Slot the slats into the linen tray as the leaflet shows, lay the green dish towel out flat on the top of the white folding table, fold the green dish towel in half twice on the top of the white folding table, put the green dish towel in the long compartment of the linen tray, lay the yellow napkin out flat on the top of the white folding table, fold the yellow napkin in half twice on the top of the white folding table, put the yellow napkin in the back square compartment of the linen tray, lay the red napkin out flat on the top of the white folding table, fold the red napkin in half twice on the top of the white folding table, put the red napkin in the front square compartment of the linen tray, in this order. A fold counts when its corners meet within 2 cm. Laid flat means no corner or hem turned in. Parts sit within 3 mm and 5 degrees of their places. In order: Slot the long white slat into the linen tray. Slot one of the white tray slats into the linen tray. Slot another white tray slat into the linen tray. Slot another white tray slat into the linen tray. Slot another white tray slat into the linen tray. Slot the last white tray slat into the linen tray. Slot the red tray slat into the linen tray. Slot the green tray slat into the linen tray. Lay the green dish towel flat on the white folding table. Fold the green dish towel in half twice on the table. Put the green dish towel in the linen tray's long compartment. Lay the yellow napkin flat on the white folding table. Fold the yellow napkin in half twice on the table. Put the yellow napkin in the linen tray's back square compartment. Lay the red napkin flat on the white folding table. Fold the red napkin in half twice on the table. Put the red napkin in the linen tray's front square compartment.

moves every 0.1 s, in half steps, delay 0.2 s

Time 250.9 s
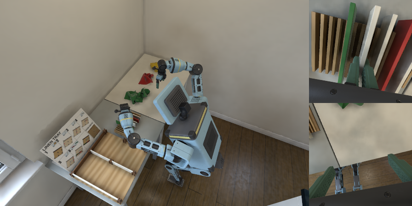C550 R519770532500600500544500590110e594731541 L442832468499600500541500591007e469786396

L495456468500520500500
L492482454502532499500
L491494445502536499500
L492498442501536502500
L492498442501536502500
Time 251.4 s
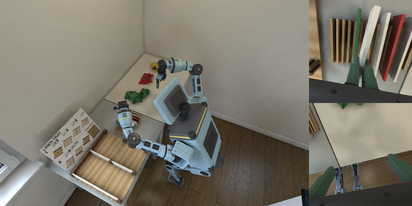C550 R519770532500600500544500590110e594731541 L440820459500600501557499582007e467782387

L492498442500536500500
L493498441502536499500
L493498441502538499500
L493498441500538500500e502498443
L495498443500536500500
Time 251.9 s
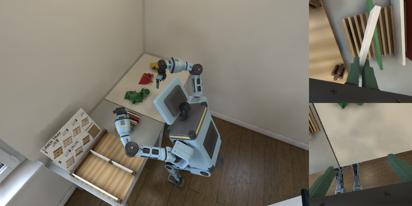C550 R519770532500600500544500590110e594731541 L438819443499600503582499557007e466783370

L492500442500536500500
L490500443502536499500
L490502443502536499500
L491502445501536502500
L491500445501536502500
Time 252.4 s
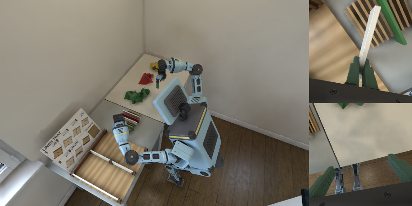C550 R519770532500600500544500590110e594732541 L436819427500600504597499525007e467784356

L493498444500536500500
L493498444500536500500
L493500444500536500500
L493500444502536499500
L494500446502536499500
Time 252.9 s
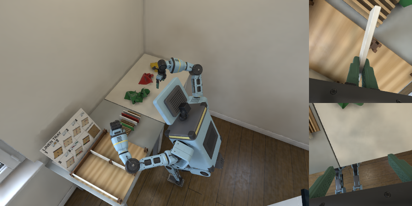C550 R519770532500600500544500590110e593732541 L434819412501600504599500490007e471786344

L494502450500534500500
L495504459501530502500e516498468
L496512473501518502500
L498518485
L500522496
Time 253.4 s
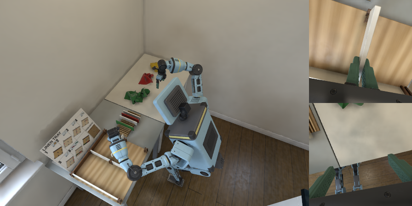C550 R519770532500600500544500590110e594731541 L433820398502600505592501460007e475787334

L500520500
L500512500
hold
hold
L497502502
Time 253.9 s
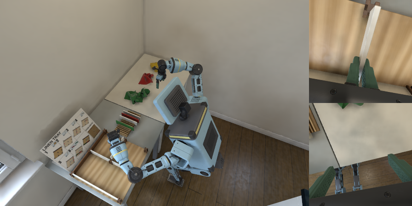C550 R519770532500600500544500590110e594731541 L433825397502600505591500459007e475789333

L496504500
L497506502
L498506501
L500506500
L500506500
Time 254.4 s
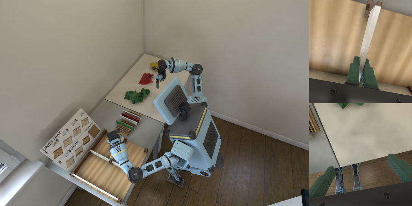C550 R519770532500600500544500590110e594731541 L432826397502600505591500459007e475789334

L500506500
L500506500
hold
L499500498
L498500497500502500500
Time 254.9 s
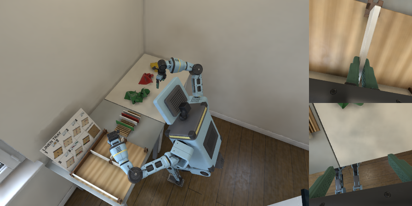C550 R519770532500600500544500590110e594731541 L432827397502600505591500459007e475790334

hold
L499502498
L499504498498500501500
L499506498
L497506499498500501500
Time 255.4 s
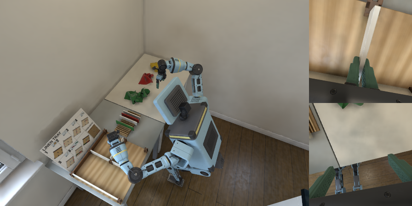C550 R519770532500600500544500590110e594731541 L432827397502600505591500459007e475790334

L497506499498500501500
L499508498
L500508500497500502500
L497508499
hold
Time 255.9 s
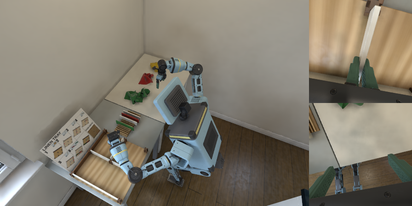C550 R519770532500600500544500590110e594731541 L432829397501600503591500459007e475790334

L497502499500500500500
hold
hold
L500508500498500501500
L500516500
L500520500498500501500
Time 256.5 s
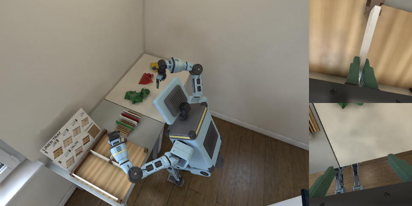C550 R519770532500600500544500590110e594731541 L432830397501600501591500459007e475790334

L500520500
L500520500
L500520500
L500520500
L500520500
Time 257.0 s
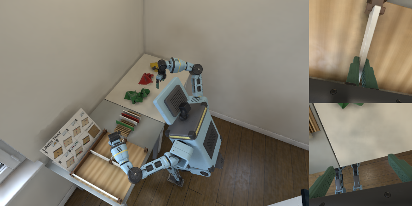C550 R519770532500600500544500590110e594731541 L432836397500600500591500459007e475792334

L500514500
L500510500
L500508500
L499506498
L500508500
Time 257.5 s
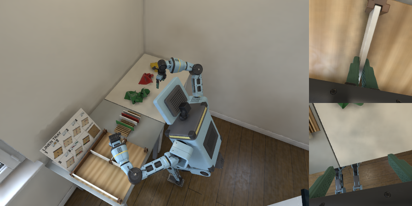C550 R519770532500600500544500590110e594731541 L432839397500600500591500459007e475794334

L500510500
hold
hold
L500510500500500500514
L500510500500500500512
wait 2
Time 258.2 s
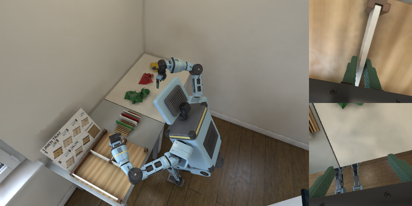C550 R519770532500600500544500590110e594731541 L432841397500600500591500459019e475794333

hold
hold
L499484498
L501464497
L502442499
L501432506500498500500
